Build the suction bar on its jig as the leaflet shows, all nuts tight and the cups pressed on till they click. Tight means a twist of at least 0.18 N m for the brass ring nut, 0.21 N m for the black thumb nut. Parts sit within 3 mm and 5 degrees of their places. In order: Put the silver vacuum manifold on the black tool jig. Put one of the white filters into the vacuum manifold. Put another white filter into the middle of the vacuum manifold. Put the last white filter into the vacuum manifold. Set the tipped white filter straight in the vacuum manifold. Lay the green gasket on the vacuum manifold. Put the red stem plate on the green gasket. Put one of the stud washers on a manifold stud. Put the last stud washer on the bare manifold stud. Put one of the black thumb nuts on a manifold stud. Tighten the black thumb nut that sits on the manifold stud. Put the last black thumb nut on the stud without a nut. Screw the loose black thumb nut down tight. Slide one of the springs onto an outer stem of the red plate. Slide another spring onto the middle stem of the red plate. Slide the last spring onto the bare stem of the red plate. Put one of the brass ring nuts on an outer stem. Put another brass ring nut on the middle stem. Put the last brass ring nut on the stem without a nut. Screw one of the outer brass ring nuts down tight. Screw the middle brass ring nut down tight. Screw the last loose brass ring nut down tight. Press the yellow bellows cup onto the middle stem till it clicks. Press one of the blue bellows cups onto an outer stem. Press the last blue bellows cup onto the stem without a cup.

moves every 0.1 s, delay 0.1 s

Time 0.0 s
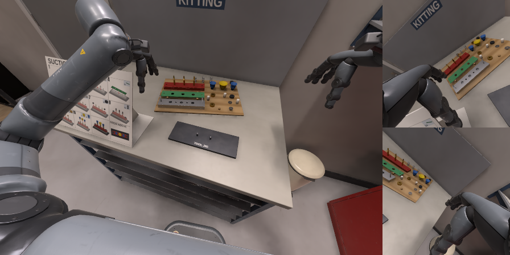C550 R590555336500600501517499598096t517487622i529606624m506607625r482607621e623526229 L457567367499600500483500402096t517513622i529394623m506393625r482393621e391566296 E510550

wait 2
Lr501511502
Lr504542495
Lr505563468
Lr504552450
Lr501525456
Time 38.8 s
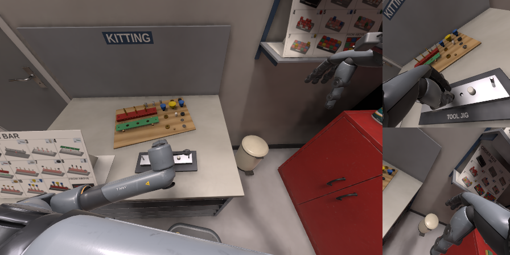C550 R590555336500600501517499598096t517487622i529606623m506607625r482607621e623526229 L468645330499600500536501407007t517464624i525440624m506440625r487458556e397602265 E510550

L500502501
L499501501
L499500500
L499500499
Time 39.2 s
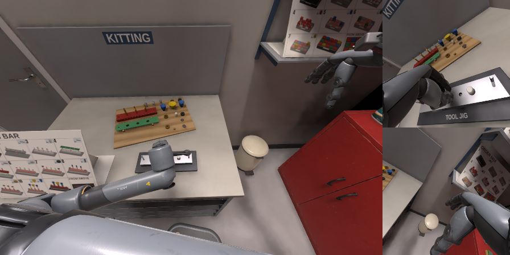C550 R590555336500600501517499598096t517487622i529606623m506607625r482607621e623526229 L468645331499600500536501407007t517464624i525440624m506440625r487458556e397602265 E510550

L500501499
L500503499
L500504500
hold
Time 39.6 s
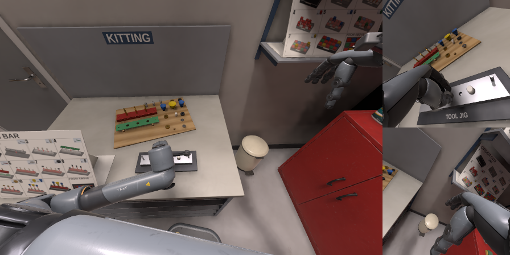C550 R590555336500600501517499598096t517487622i529606623m506607625r482607621e623526229 L468646330499600500536501407007t517464624i525440624m506440625r487458556e396602265 E510550

hold
hold
L501505500t502490497m500506497r500499500
L501509500t501492498i500504499m500505498
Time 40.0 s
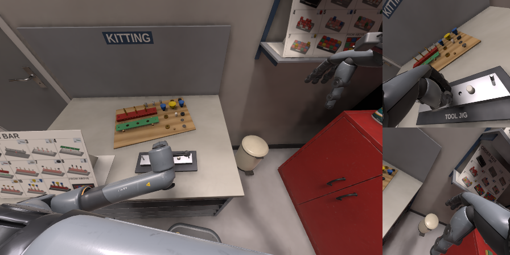C550 R590555336500600501517499598096t517487622i529606623m506607625r482607621e623526229 L468647331499600500536501407007t517464624i525440624m506440625r487458556e396602265 E510550

L500507499t500497499i500501499m500502499
Lt500501500i500499500m500499500r500501500
Li500499500m500499500
Lt500503500i500499500m500498500
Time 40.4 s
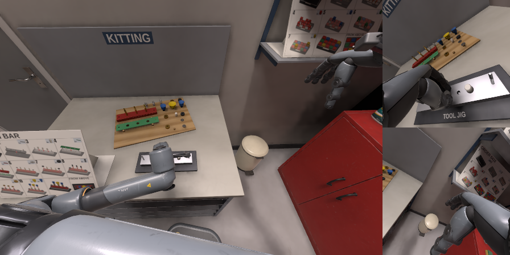C550 R590555336500600501517499598096t517487622i529606623m506607625r482607621e623526230 L468648331499600501536501407009t517464624i525439625m506438625r486458556e397603265 E510550

Lt500504500i500498500m500498500
Lt500509500i501495500m500495500r500500502
Lt500512501i501492500m500493500r500501505
Lt500513501i501491500m500492500r500502506
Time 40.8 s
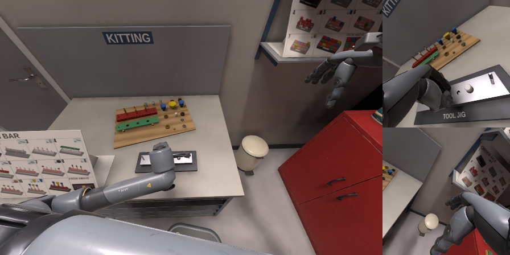C550 R590555336500600501517499598096t517487622i529606623m506607625r482607621e623526229 L468648331499600501536501407015t517467623i525436624m506435624r487458557e397603264 E510550

Lt500511501r500502506
Li500499500m500499500r500500505
Lt500505500m500502500r500500504
Lt500499500i500501500m500501500
